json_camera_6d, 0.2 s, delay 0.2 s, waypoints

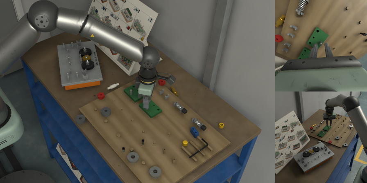R 36 42 1340, 0 71 70, -23 69 -69, 24. Base. Camera 1040, 0 -71 -71
{"arm": {"position": [0.036, 0.042, 1.340], "rotation": [0.974, 0.164, -0.158, -0.228, 0.685, -0.691], "gripper": 0.024}, "base": [0.000, 0.000, 0.000]}

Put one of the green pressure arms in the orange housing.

{"arm": {"position": [0.036, 0.055, 1.354], "rotation": [0.975, 0.160, -0.157, -0.224, 0.687, -0.692], "gripper": 0.024}, "base": [0.000, 0.000, 0.000]}
